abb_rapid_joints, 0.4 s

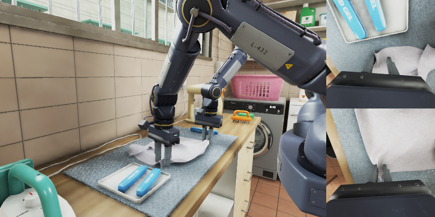R joints 5 50 18 106 -57 42 -35, 456 -129 13, 4 0 -100, 100 0 4, 14. L joints 7 53 16 92 -48 46 -68, 517 152 13, 3 -1 -100, 95 -30 3, 36. Torso joints 525. Base. Camera 187 697 305, 51 -84 -17, -86 -52 1
T_ROB_R: MoveAbsJ [5.4,49.6,18.1,105.7,-56.8,41.7,-35.0], vmax, fine, tool0;
T_ROB_R: g_MoveTo 13.9;
T_ROB_L: MoveAbsJ [6.7,53.4,16.1,91.8,-48.0,46.3,-67.8], vmax, fine, tool0;
T_ROB_L: g_MoveTo 36.2;
Set_torso [524.6];
Set_base [0.0,0.0,0.0];

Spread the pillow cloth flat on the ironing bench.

T_ROB_R: MoveAbsJ [5.9,50.3,18.4,104.6,-55.9,42.7,-36.2], vmax, fine, tool0;
T_ROB_R: g_MoveTo 2.9;
T_ROB_L: MoveAbsJ [7.1,53.9,16.4,91.1,-47.6,46.4,-68.6], vmax, fine, tool0;
T_ROB_L: g_MoveTo 26.5;
Set_base [-0.2,0.0,0.0];
